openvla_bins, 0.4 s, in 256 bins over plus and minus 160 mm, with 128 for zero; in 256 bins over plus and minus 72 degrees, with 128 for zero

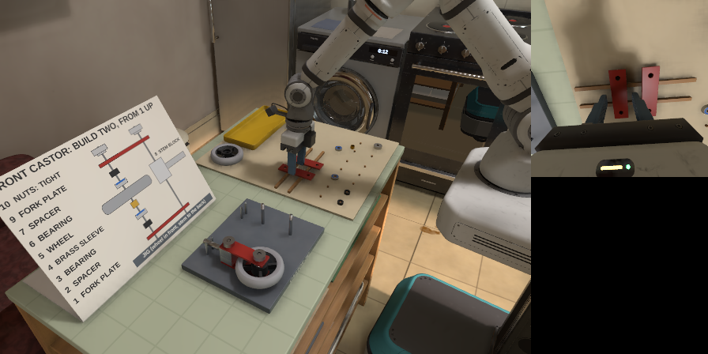R 87 -33 1082, 0 81 59, 51 -51 69, 44. Camera 1453, -1 -81 -59

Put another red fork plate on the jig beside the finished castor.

128 134 132 128 128 128 42
